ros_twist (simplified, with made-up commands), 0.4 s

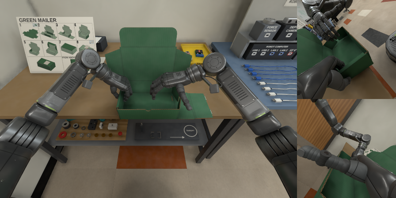R 537 -54 870, -1 37 -93, -2 93 37, 63, tips 122 2 32, 21 80 125, 4 80 125, -13 81 122, -27 84 109. L 589 123 813, 6 5 -100, -1 100 5, 5, tips 15 -37 123, 21 -57 124, 4 -57 124, -13 -57 121, -28 -58 109. Base. Head 0 37. Camera 165 -1 1260, 69 0 -73, 0 -100 0

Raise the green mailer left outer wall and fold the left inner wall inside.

right_twist: {linear: {x: -0.076, y: 0.213, z: 0.042}, angular: {x: -0.61, y: 0.00, z: -0.02}}
right_gripper: {position: 0.064}
right_thumb: {thumb_x: 0.000, thumb_y: 0.000, thumb_z: 0.000}
right_index: {index_x: 0.000, index_y: 0.000, index_z: 0.000}
right_middle: {middle_x: 0.000, middle_y: 0.000, middle_z: 0.000}
right_ring: {ring_x: 0.000, ring_y: 0.000, ring_z: 0.000}
right_little: {little_x: 0.000, little_y: 0.000, little_z: 0.000}
left_twist: {linear: {x: 0.000, y: 0.001, z: 0.000}, angular: {x: 0.00, y: 0.00, z: 0.00}}
left_gripper: {position: 0.000}
left_thumb: {thumb_x: 0.000, thumb_y: 0.000, thumb_z: 0.000}
left_index: {index_x: 0.000, index_y: -0.002, index_z: 0.002}
left_middle: {middle_x: 0.000, middle_y: 0.000, middle_z: 0.000}
left_ring: {ring_x: 0.002, ring_y: -0.003, ring_z: 0.002}
left_little: {little_x: 0.000, little_y: 0.003, little_z: 0.000}
cmd_vel: {linear: {x: 0.000, y: 0.000}, angular: {z: 0.000}}
head: {pan: 0.00, tilt: 0.00}
